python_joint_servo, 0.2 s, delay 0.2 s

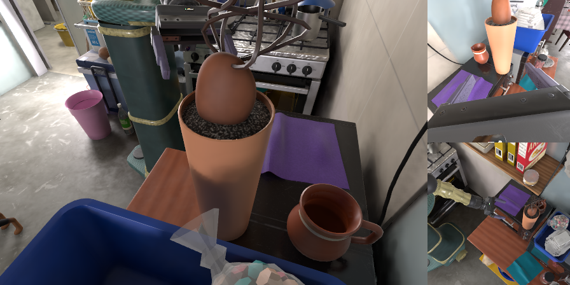R joints 78 40 24 122 4 -45 -27, 383 -522 1218, 52 -75 -41, -78 -61 14, 110. Torso joints 891. Camera 526 -869 1409, -25 67 -70, 95 32 -3
arm.servo_j([1.369, 0.691, 0.423, 2.127, 0.072, -0.777, -0.474])
arm.gripper.move(0.110)
torso.move(0.891)

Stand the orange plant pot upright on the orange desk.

arm.servo_j([1.374, 0.904, 0.443, 2.008, -0.019, -1.106, -0.384])
